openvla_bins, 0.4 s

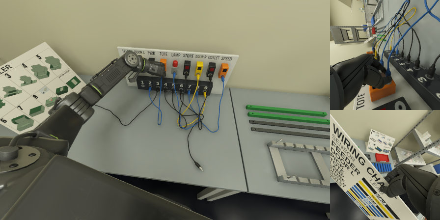R 761 157 45, -15 66 73, 78 -38 51, 0, tips 12 33 104, 17 44 105, 3 43 104, -11 40 102, -23 41 91. L -17 -191 758, 27 -16 95, -93 -29 21, 0, tips 16 -32 103, 13 -51 105, 5 -38 53, -9 -36 47, -18 -35 43. Base. Head 20 54. Camera 1533, 0 -58 -81

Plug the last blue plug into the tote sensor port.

128 127 128 128 128 128 0 128 128 128 128 128 128 128 128 128 128 128 128 128 128 128 128 128 128 128 128 128 0 127 128 128 129 128 127 128 128 128 128 128 128 128 128 128 128 128 128 128 128
